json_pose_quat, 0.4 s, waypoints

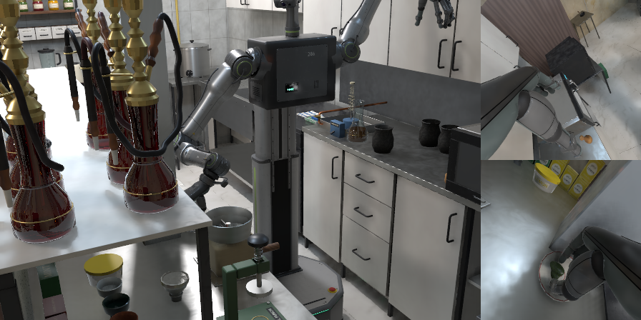R 361 -623 907, 0 -6 -100, 0 -100 6, 22, tips 18 29 148, 18 86 149, 7 52 88, -12 48 78, -26 46 70. L 444 406 1588, 0 0 -100, -100 0 0, 114, tips 18 13 147, 25 -124 148, 5 -124 149, -15 -125 145, -33 -123 122. Camera 2057 -1169 1775, -86 39 -33, 42 91 -3
{"right": {"position": [0.361, -0.623, 0.907], "rotation": [0.029, 1.000, 0.000, 0.002], "gripper": 0.022, "thumb": [0.018, 0.029, 0.148], "index": [0.018, 0.086, 0.149], "middle": [0.007, 0.052, 0.088], "ring": [-0.012, 0.048, 0.078], "little": [-0.026, 0.046, 0.070]}, "left": {"position": [0.444, 0.406, 1.588], "rotation": [0.000, 0.707, -0.707, -0.001], "gripper": 0.114, "thumb": [0.018, 0.013, 0.147], "index": [0.025, -0.124, 0.148], "middle": [0.005, -0.124, 0.149], "ring": [-0.015, -0.125, 0.145], "little": [-0.033, -0.123, 0.122]}}

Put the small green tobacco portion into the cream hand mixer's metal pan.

{"right": {"position": [0.361, -0.623, 0.905], "gripper": 0.019, "thumb": [0.018, 0.031, 0.148], "index": [0.018, 0.081, 0.149], "middle": [0.007, 0.052, 0.089]}, "left": {"position": [0.445, 0.406, 1.588]}}
